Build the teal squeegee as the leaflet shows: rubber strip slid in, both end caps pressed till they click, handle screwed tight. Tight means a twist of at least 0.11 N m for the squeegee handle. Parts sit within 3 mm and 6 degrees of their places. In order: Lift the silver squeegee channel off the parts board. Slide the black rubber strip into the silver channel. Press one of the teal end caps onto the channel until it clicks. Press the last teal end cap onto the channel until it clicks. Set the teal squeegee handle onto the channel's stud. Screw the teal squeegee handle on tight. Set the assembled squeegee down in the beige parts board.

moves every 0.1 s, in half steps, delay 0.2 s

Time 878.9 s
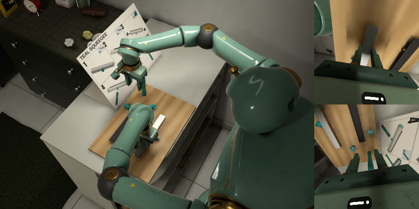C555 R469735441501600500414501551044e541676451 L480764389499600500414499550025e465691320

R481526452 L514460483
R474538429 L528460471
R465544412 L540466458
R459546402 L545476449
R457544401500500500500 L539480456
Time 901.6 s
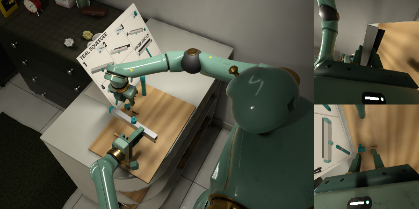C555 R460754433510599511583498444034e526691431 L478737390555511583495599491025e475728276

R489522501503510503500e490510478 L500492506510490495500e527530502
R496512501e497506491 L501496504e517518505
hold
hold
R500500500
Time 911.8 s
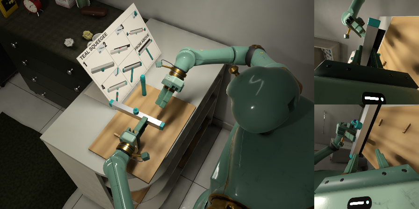C555 R494733417451557434468559574050e593711462 L482735400548501588499600499025e482735283

R459486592574438498500
R463486591569434492500
R466486582563434486500
R472490571555436484500
R478498556543446482500
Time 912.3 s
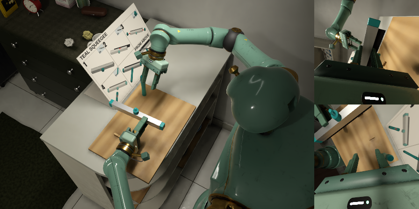C555 R483730441477592467426506567050e568691465 L482735400548501588499600499025e482735283

R484504543534456483500
R490508524523470488500
R495512509513480492500
R500508500506490495500
hold
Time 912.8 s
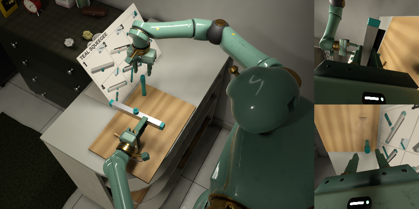C555 R477730456500600498404500527050e550677458 L482735400548501588499600499025e482735283

R501500498
hold
hold
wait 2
R501508498
R499520496
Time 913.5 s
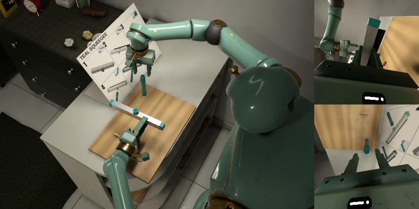C555 R477731456501600500403501525050e550677458 L482735400548501588499600499025e481735283

R499534496
R497542497
R496542499
R498538499
R501528498
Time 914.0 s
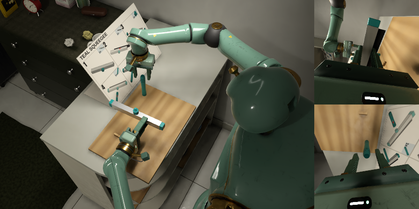C555 R477738455501600500403501524050e549681457 L482735400548502588499600499025e481735283

R503518499
R503508499
hold
hold
R502498501502500501460
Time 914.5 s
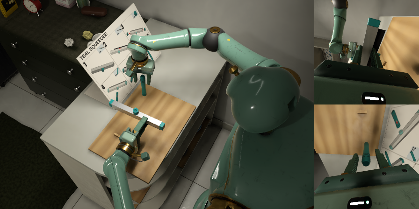C555 R477744455501600500403501525050e549684457 L482735400548501588499600499025e481735283

R502498501502500501460
R501498498500500500460
R501498498500500500479
hold
hold
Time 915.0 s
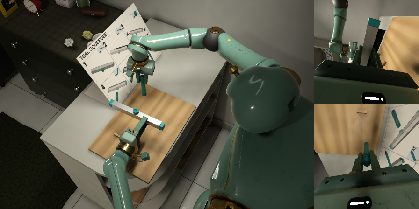C555 R477744455501600500403501524020e549684457 L482735400548501588499600499025e481735283

R502494501
R502486501
R501474498
R499462496
R499446489500494500500
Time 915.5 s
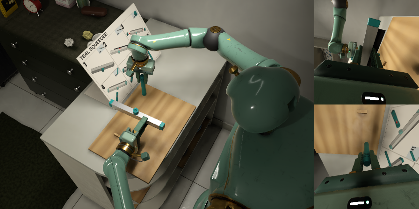C555 R477743455501600500403501524020e549684457 L482735400548501588499600499025e481735283

R499432477500486500500
R496418451500472500500
R496412425498460499500e487456490
R499412410498448499500
R500418406500442500500
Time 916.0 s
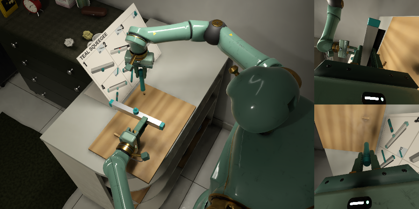C555 R476726448500600501401500510020e548673456 L482735400548501588499600499025e481735283

R496420405500440500500
R492422403498438499500
R490426405500438500500
R491434407500440500500
R496448419500446500500
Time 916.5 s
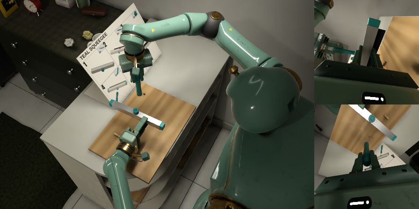C555 R475707426500600500407500463020e543662451 L482735400548501588499600499025e481735283

R499466435500454500500
R499484456500466500500
R499498477500478500500
R499504489498490499500
R501502496
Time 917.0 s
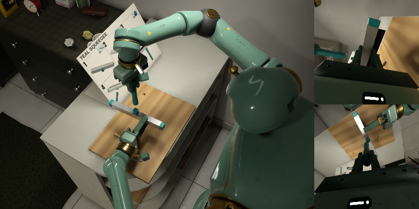C555 R474695407500600501432501426020e536653442 L482735400548501588499600499025e481735283

hold
hold
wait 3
R503508499499500502500
R504518499e501522511
R503520499
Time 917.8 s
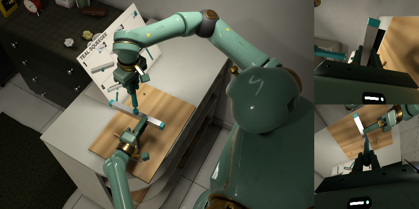C555 R474696405500600500436500423020e536653441 L482735400548501588499600499025e481735283

R501516498
R501512496
R501510498
R500508500
R499508502
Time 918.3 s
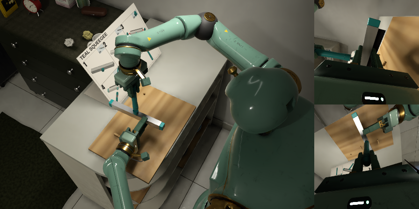C555 R474701405499600500436500423020e536657443 L482735400548502588499600498025e481735283

R499506502501500503500
hold
R502504501
hold
hold
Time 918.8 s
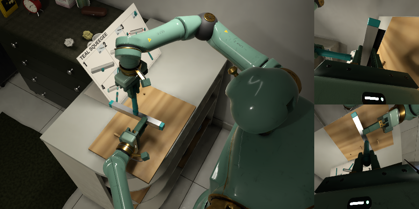C555 R474702405499600500436499423020e536658443 L482735400548502588499600498025e481735283

hold
hold
R501500498501526498500
R501500498501554498500
R499500497500584500500
R500500500500604500500
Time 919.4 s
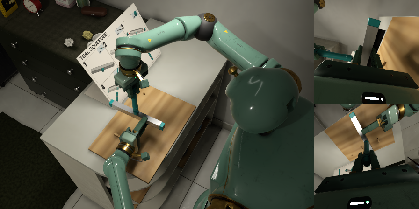C555 R473702405499600501427500432020e536658443 L482735400548502588500600498025e481735283

R501500498500614500500e490522497
R501502498501616498500
R501502498499616497500
R500502500498618499500
R502502501500618500500
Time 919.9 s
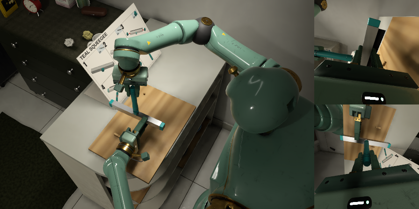C555 R472702405500600501402500520020e534661442 L482735400548502588499600499025e481735283

R502502501501616498500e493526496
R502500501499614497500e495520496
R500500500498616499500e496512499
R502502501500616500500e499504502
R501502503501616498500e500502500
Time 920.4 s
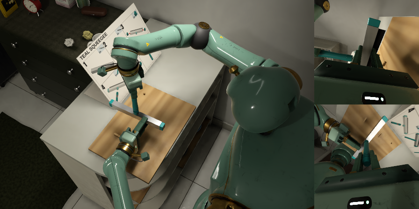C555 R472702406501600500470501595020e532666441 L482735400548502588499600498025e482734283

R502498501501614498500e502502501
R504500499501616498500e501502503
R504502499501616498500e503504505
R504500501500616500500e503504505
R504498499501616498500e503502503
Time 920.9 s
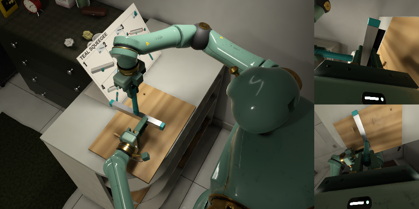C555 R473702407501600498569501573020e532667442 L482735400548502588499600499025e481735283

R505500497501618498500e502504501
R505502497499616497500e501506503
R504500499499616497500e503502503
R504500499499616497500e503502503
R505498497499614497500e501502503
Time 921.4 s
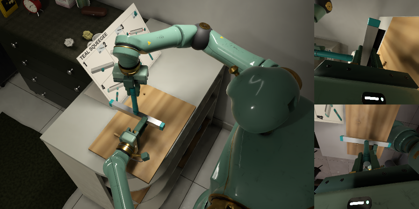C555 R474702407499600498594500466020e533668443 L482735400548501588499600499025e482735283

R503500497499596497500e498506499
R503500497499570497515e500500500
R503500499501538498510e500494500
R503500499501514498500
hold
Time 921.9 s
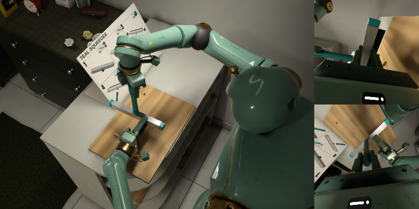C555 R474702406498600499547500412035e533669443 L482735400548501588499600499025e482735283

R501496498498496499500
R503498499500474500500
R502498501499446502500
R499498502499416502500
R499498502500396500500
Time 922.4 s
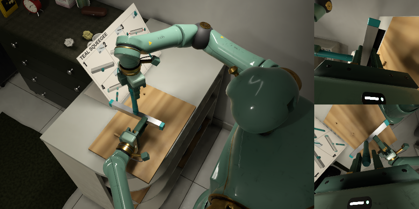C555 R474702406499600499556500417030e533668443 L482735400548502588499600499025e481735283

R500498500502388501500
R501498498501386503500
R501498498501384503500
R500498500501384503500
R501498498502384501500
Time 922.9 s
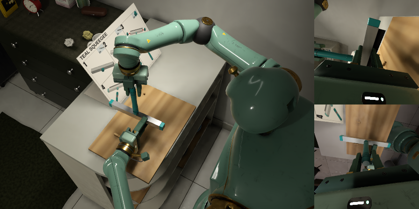C555 R474702407499600498600501498030e534662443 L482735400548501588499600499025e481735283

R501498498500384500500
R501498498499386502500
R503500499499384502500
R504498499499384502500e506492502
R503498499499384502500
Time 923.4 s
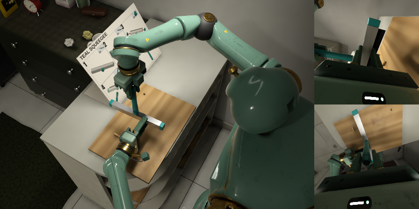C555 R473702407500600498551501586030e535656442 L482735400548501588499600499025e481735283

R503500499499384502500
R501500498499386502500
R500498500499386502500
R500498500501384503500
R502498501502384501500
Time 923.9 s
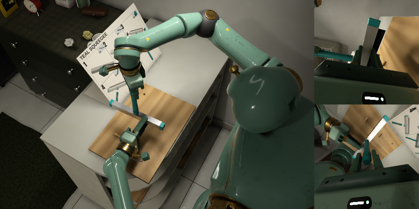C555 R473702406501600498441502581030e537653442 L482735400548501588500600499025e482734283

R500498500500384500500
R500498500500384500500
R501498498499384502500
R503498499499386502500
R502498501500388500500
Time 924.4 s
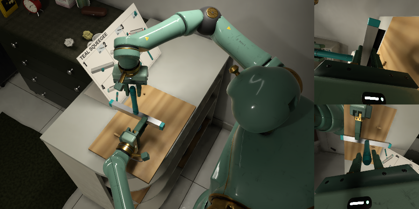C555 R473702406501600500401501489030e537649441 L482735400548502588499600499025e482734283

R502500501500406500500
R501500498500430500500
R500498500500460500500
R502498501500486500470
hold
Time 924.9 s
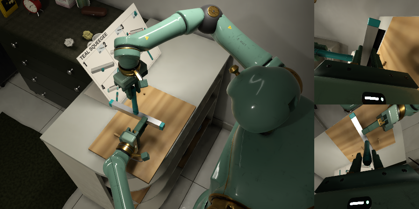C555 R473702405500600500433500426030e538648440 L482735400548502588499600499025e482734283

hold
hold
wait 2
R501498498500526500500e497508501
R501498496500554500500e497512503
R501500498500584500500
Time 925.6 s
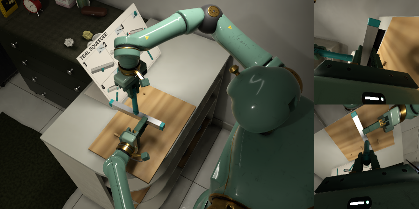C555 R473702406500600500433500425020e538648440 L482735400548502588499600498025e482734283

R501498498498602499500
R503500499498612499500
R500500500498614499500
R502500501498614499500
R502500501501614498500
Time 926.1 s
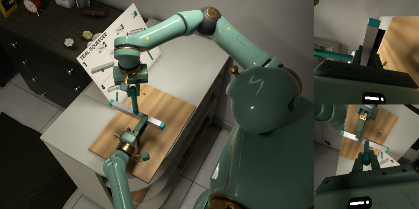C555 R473702405500600499400500501020e537650441 L482735400548501588499600499025e481735283

R503500499501616498500
R503500499501616498500
R502500501498614499500
R500500500498614499500
R501500498499616497500e494518500
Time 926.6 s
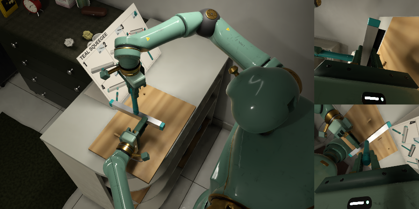C555 R473702406500600498450501587020e537653442 L482735400548501588499600499025e481735283

R501500496501616498500e494520500 Le500500500
R503500497498614499500
R503502499498614499500
R501498498498614499500
R503500497499616497500
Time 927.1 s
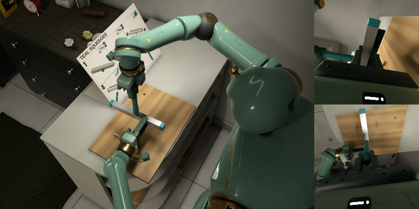C555 R473702407498600499559502581020e536657443 L482735400548502588499600499025e481735283

R503498499499614497500
R503500499498616499500
R502500501498614499500
R503500499498614499500
R501500498498614499500e492526498
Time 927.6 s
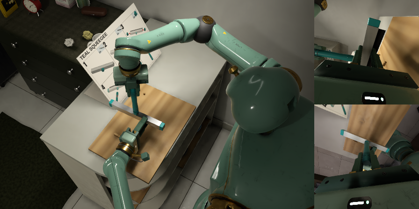C555 R473702406498600500600502499020e535660443 L482735400548501588499600499025e481735283

R501500498498612499500e492528498
R502500501498594499500
R502500501498570499514
R500498500498538499510
R501500498500510500500
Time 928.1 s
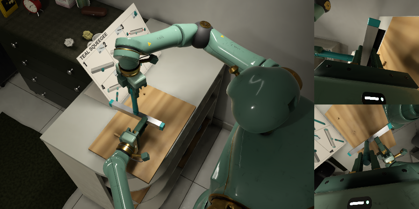C555 R474702406499600501554501416035e533667442 L482735400548502588499600499025e481734283

R501500498500476500500
R503498499500446500500
R503498499499416502500
R503498499499396502500
R503500499502386501500
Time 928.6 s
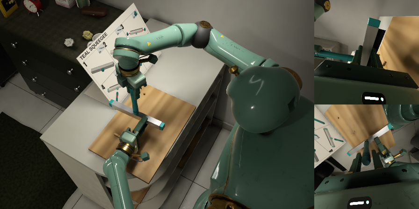C555 R474703406499600500576501435030e534665443 L482735400548502588499600499025e481734283

R500498500502384501500
R501500498499384502500
R502498501499384502500
R502500501500384500500
R502498501502384501500e503488499
